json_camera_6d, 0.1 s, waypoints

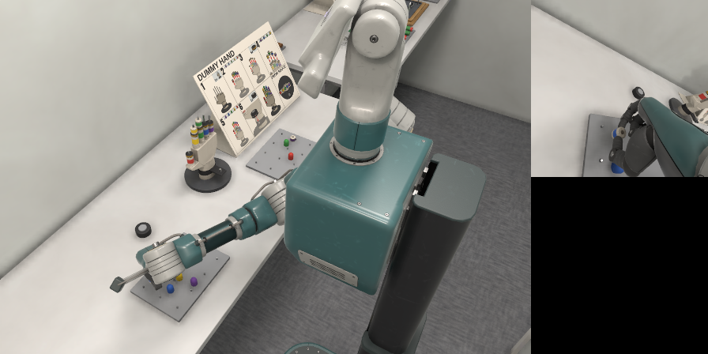R -284 259 1163, -1 70 72, -54 -61 59, 4, tips 18 32 106, 19 60 108, 7 43 65, -10 40 58, -21 41 52. Base. Camera 1809, 0 -70 -71
{"arm": {"position": [-0.284, 0.259, 1.163], "rotation": [-0.844, 0.379, -0.379, -0.536, -0.609, 0.585], "gripper": 0.004, "thumb": [0.018, 0.032, 0.106], "index": [0.019, 0.060, 0.108], "middle": [0.007, 0.043, 0.065], "ring": [-0.010, 0.040, 0.058], "little": [-0.021, 0.041, 0.052]}, "base": [0.000, 0.000, 0.000]}

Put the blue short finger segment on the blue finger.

{"arm": {"position": [-0.279, 0.216, 1.144], "rotation": [-0.837, 0.391, -0.381, -0.546, -0.602, 0.582], "gripper": 0.000, "thumb": [0.018, 0.035, 0.104], "index": [0.019, 0.055, 0.105], "middle": [0.007, 0.044, 0.063], "ring": [-0.010, 0.041, 0.057], "little": [-0.021, 0.041, 0.052]}, "base": [0.000, 0.000, 0.000]}
